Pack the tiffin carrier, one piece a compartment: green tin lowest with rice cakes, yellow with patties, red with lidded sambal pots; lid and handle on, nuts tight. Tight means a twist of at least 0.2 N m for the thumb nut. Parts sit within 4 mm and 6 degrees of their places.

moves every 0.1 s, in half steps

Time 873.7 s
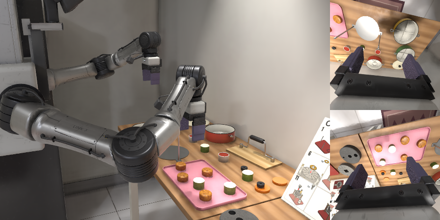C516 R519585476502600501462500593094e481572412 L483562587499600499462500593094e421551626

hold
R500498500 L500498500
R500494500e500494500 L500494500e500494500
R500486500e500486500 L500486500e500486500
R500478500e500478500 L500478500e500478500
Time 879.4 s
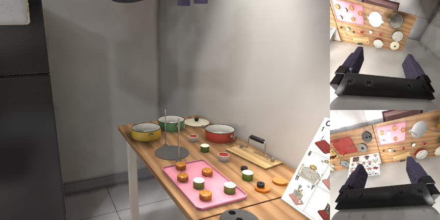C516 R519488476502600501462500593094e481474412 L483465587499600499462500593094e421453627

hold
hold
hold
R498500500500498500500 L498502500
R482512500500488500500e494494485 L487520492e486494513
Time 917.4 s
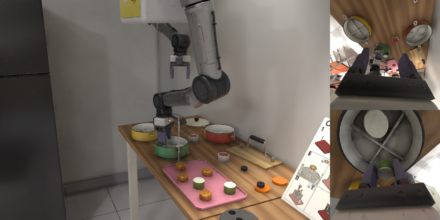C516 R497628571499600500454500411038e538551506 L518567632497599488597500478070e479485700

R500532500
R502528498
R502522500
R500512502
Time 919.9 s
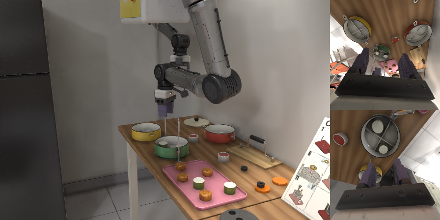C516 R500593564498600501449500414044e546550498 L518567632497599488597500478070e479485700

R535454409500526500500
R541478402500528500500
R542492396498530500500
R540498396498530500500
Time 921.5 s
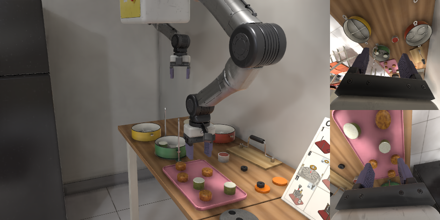C516 R527613490499600501405499469056e553512432 L518567632497599488597500478070e479485701

R503580488 L500500500
R502556496
R500528498
R500510500
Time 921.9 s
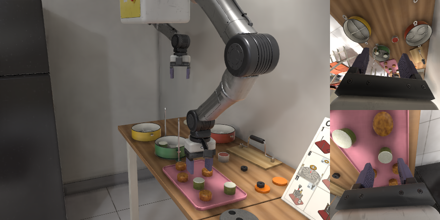C516 R528623489499600501405500469056e551518436 L518567632497599488597500478070e479485700

hold
hold
R500516502
R500536502
R498548504
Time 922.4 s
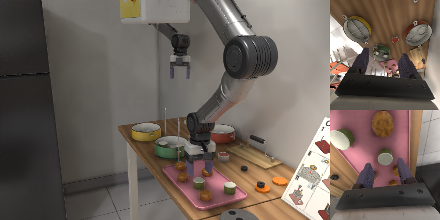C516 R528627490499600501405500469056e550520437 L518567632497599488597500478070e479485701

R498548502
R500540502
R500528502
R500514500
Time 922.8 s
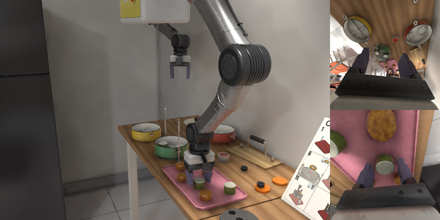C516 R527635490499600501405500469056e548525441 L518567632497599488597500478070e479485700

Re506502505
hold
R502498502500500500479
hold
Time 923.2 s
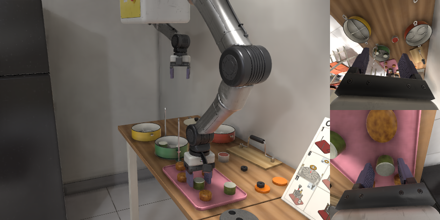C516 R527635490499600501405500469056e549525442 L518567632497599488597500478070e479485700

hold
hold
hold
hold
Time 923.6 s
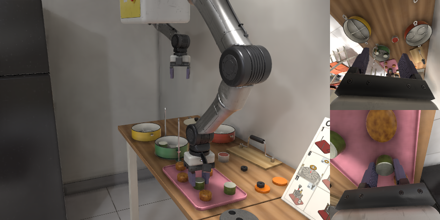C516 R527635490499600501405500469039e549525442 L518567632497599488597500478070e479485701

R500498500
R500478500500502500500
R498454504500504500500
R492436515500514500500
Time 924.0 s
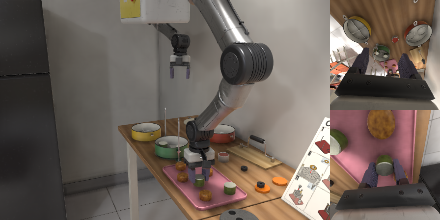C516 R527631490499600501404500470038e550523440 L518567632497599488597500478070e479485701

R487432529500522500500
R486442533500524500500
R491458525500518500500
R497478512500510500500
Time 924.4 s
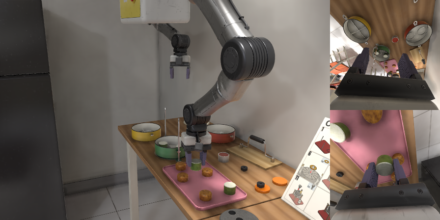C516 R525619496499600501401499485038e549520436 L518567632497599488597500478070e479485701

hold
R500500500
hold
R500496502
R498474502
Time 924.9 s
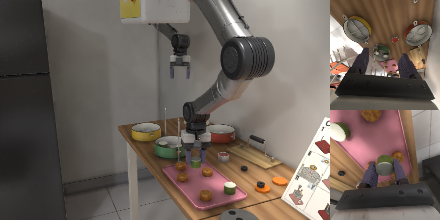C516 R525618496499600502401499486038e549520436 L518567632497599488597500478070e479485701

R497448506500502500500
R490424517500506500500
R482412536500512500500e505490494
R473418559500516500500
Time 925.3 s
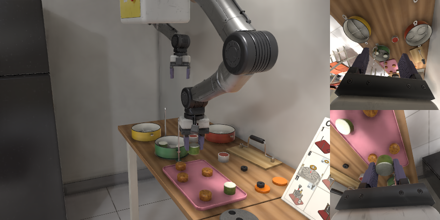C516 R523604500499600501400499490038e549516433 L518567632497599488597500478070e479485701

R469432579500522500500
R461448594500526500500
R460458602500528500500
R460464604500528500500
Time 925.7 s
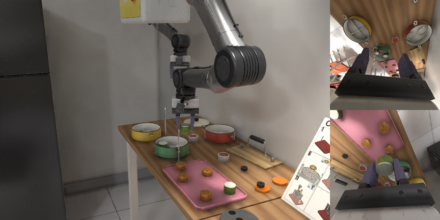C516 R516592518499600501400499508038e544528442 L518567632497599488597500478070e479485700

R462466602500530500500
R460468600500530500500e449572591
R460472602500528500500
R462484602500528498500
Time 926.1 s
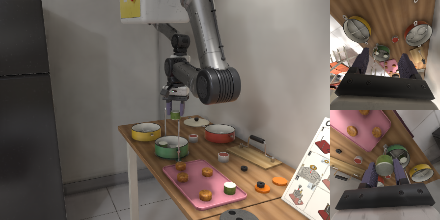C516 R509585539500600501404499528038e534543461 L518567632497599488597500478070e479485700

R463502598500528500500
R465538581502524500500
R473572559502518500500
R484596530e485508528
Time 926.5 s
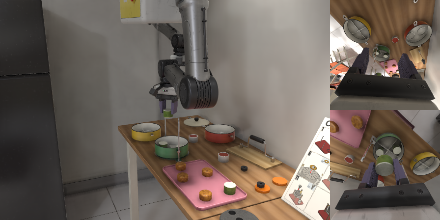C516 R502592556500600502410500544038e523550477 L518567632497599488597500478070e479485700

R495606511500504500500e498504516
R504608500e505502509
R506600497
R504578496
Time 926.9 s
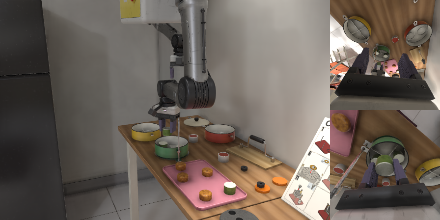C516 R502613557500600501411500546038e523551480 L518567632497599488597500478070e479485701

R502556498
R500528498
R500510498
hold
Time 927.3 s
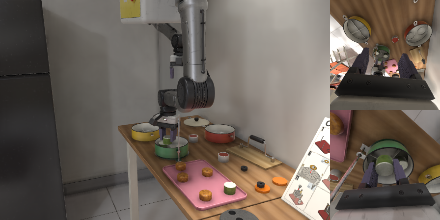C516 R502621557500600502411500546038e522551481 L518567632497599488597500478070e479485700

hold
R498518500
R496536500
R496548502
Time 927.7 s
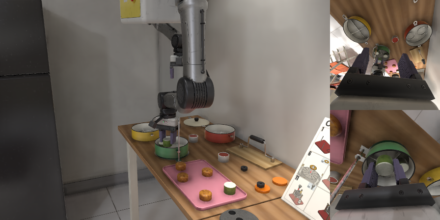C516 R502625557500600501411500546038e522552482 L518567632497599488597500478070e479485700

R498548502
R500540502
R500530500
R500516500
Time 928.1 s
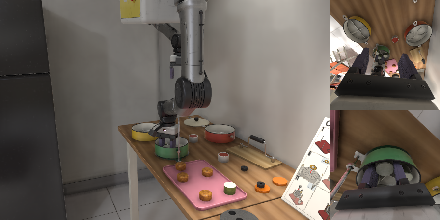C516 R501633557500600501411500546038e520552485 L518567632497599488597500478070e479485700

hold
hold
hold
R500500500500500500514
R500500500500500500506
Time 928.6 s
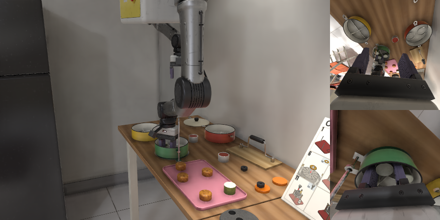C516 R501634557500600501411500546038e520552485 L518567632497599488597500478070e479485700

hold
hold
hold
hold
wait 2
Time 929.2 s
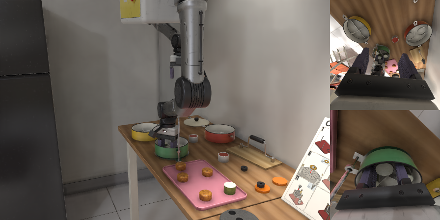C516 R501634557500600502411500546044e520552485 L518567632497599488597500478070e479485700

R498480500
R498458500e510496485
R500434500e512496479
R502420500e511494477
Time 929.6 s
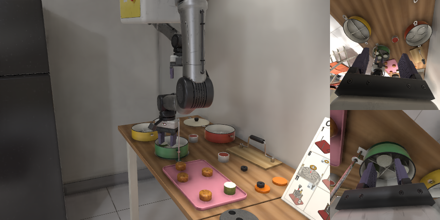C516 R501624558500600502411500546044e522552483 L518567632497599488597500478070e479485701

R500402500e507494475
R500390498e506494479
R500386496e504496482
R501386492500500500512e502496486
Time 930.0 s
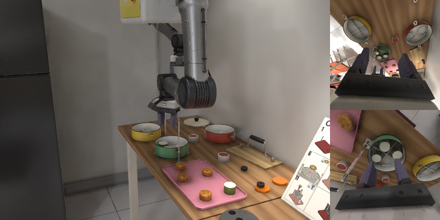C516 R501601557500600502411499546044e523551478 L518567632497599488597500478070e479485700

R513392475500504500500e505492474
R529406455498508500500e513486457
R548442431498514500500e526476432
R560478416500516500500
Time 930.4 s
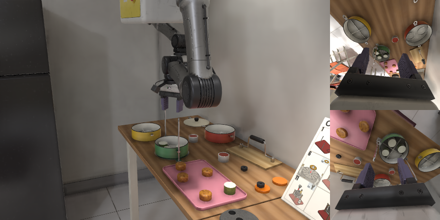C516 R508585547500600502415499552056e525548469 L518567632497599488597500478070e479485700

R565512409500518498500
R563532409498518498500
R561544410498518500500
R563544411500518500500
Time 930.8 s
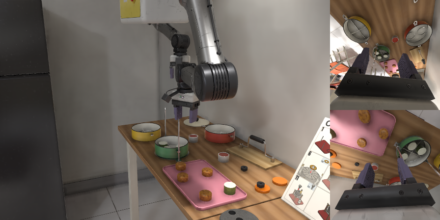C516 R521592528501600501422500562056e532537450 L518567632497599488597500478070e479485701

R565544409500518500500e539432424
R565542409500516500500
R565542411500516500500
R559540410500518500500
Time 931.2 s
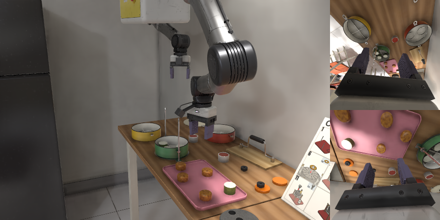C516 R533601509501600501430499571056e539523435 L518567632497599488597500478070e479485701

R557540410500518500500
R559538410500518500500
R561538410500516500500
R558540412500516500500
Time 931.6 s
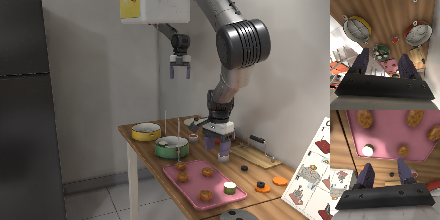C516 R545609490501600501439499579056e543511427 L518567632497599488597500478070e479485701

R553550424500514498500
R543562439500512498500
R526562465500508500500
R512550485e502524516
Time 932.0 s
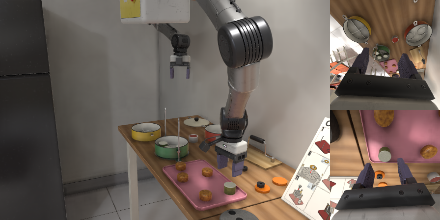C516 R553621479501600501446499584056e544510426 L518567632497599488597500478070e479485701

R502528496
R500510500
hold
R500500500
